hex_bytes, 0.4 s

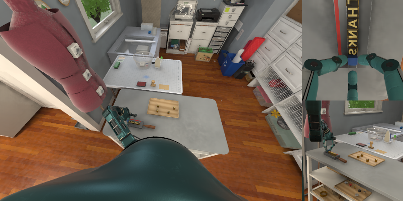R -200 760 341, 0 100 0, -66 0 -75, 26, tips 0 -20 152, 17 10 152, -21 12 152. Base. Camera 1551, 0 82 58, 100 0 0

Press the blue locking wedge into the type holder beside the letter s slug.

8068037F6800800800DA880080980E7D67E880C800800800800800800
